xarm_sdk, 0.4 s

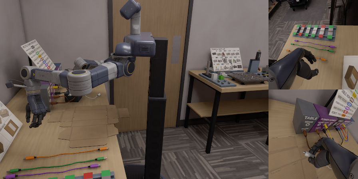R 481 -81 139, -8 12 -99, 83 -53 -14, 10, tips 17 32 125, 25 56 126, 7 58 125, -10 43 56, -22 42 50. L 506 415 178, 39 -1 -92, 78 -52 34, 24, tips 15 -27 125, 24 -67 125, 6 -67 125, -10 -40 66, -21 -39 59. Base. Camera -19 1226 667, 4 -94 -35, -100 -5 2
right.set_servo_cartesian([480.7, -80.8, 139.2, -172.1, -3.4, 56.9])
right.set_gripper_position(91)
right.move_thumb(16.7, 32.0, 124.6)
right.move_index(25.0, 56.4, 125.8)
right.move_middle(7.2, 58.2, 125.3)
right.move_ring(-10.0, 43.3, 55.5)
right.move_little(-22.0, 42.1, 50.5)
left.set_servo_cartesian([506.1, 415.5, 178.3, 159.5, -11.2, 60.5])
left.set_gripper_position(217)
left.move_thumb(15.1, -27.2, 124.8)
left.move_index(23.6, -66.6, 125.0)
left.move_middle(6.1, -66.8, 125.4)
left.move_ring(-9.8, -40.2, 66.1)
left.move_little(-21.1, -39.5, 59.1)
base.move(0.0, 0.0, 0.0)

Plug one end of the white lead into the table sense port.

right.set_servo_cartesian([506.8, -119.7, 134.9, -159.5, -2.1, 22.7])
right.set_gripper_position(2)
right.move_thumb(19.8, 53.9, 116.6)
right.move_index(21.8, 44.4, 121.0)
right.move_middle(6.1, 49.3, 121.3)
right.move_ring(-10.1, 43.5, 55.4)
right.move_little(-21.2, 41.2, 50.9)
left.set_servo_cartesian([506.1, 415.1, 178.2, 159.4, -11.2, 60.5])
left.set_gripper_position(220)
left.move_thumb(15.2, -27.2, 124.8)
left.move_index(23.6, -66.7, 125.0)
left.move_middle(6.5, -66.9, 124.8)
left.move_ring(-9.9, -40.2, 65.7)
left.move_little(-20.8, -39.5, 59.3)
base.move(-0.2, -0.1, 0.0)
